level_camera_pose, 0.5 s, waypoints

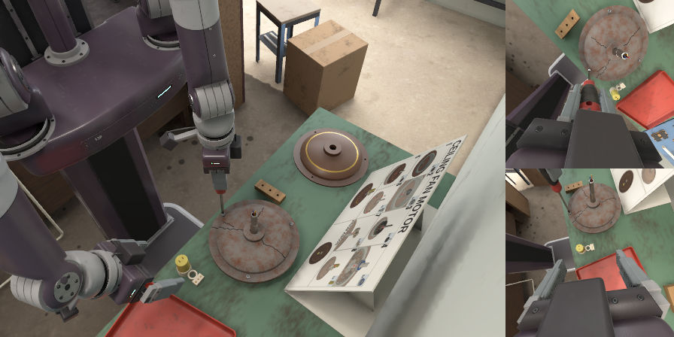R -174 659 274, 39 82 42, 73 0 -68, 94. L -68 658 474, 0 100 0, -1 0 -100, 33. Base. Camera 865, 0 80 60, 100 0 0
R457665319539582542573500432094 L483665368500600500499500400033 B500500500

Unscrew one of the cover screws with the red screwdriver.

L482665367500600500429500430023
